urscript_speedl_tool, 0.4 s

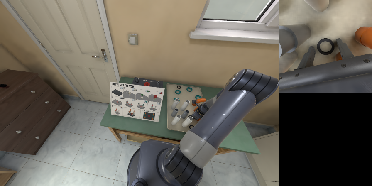R 448 751 349, -9 99 11, 76 0 65, 58. Base. Head 10 51. Camera 769, 0 77 63, 100 0 0

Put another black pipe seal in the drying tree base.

speedl(in_tool([0.001, 0.002, 0.000, 0.02, -0.02, 0.00]), a=5)
rq_move(170)
set_base([0.000, 0.000, 0.000])
set_head([0.00, 0.00])
